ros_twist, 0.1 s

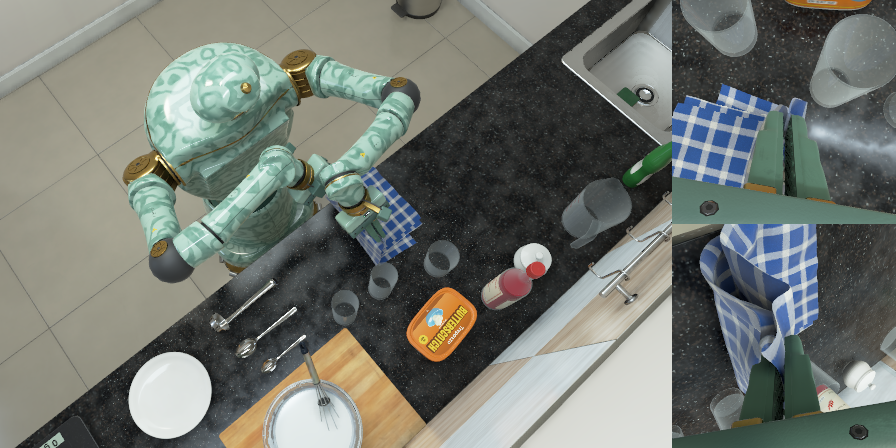R 435 94 165, 33 52 -79, -9 85 52, 4. L 591 92 178, 49 14 -86, 3 -99 -14, 4. Camera 807 -209 1280, -26 21 -94, 64 77 -1

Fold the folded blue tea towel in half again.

right_twist: {linear: {x: -0.004, y: -0.126, z: -0.117}, angular: {x: 0.01, y: -0.08, z: -0.04}}
right_gripper: {position: 0.000}
left_twist: {linear: {x: -0.003, y: -0.126, z: -0.125}, angular: {x: 0.13, y: -0.03, z: 0.06}}
left_gripper: {position: 0.005}
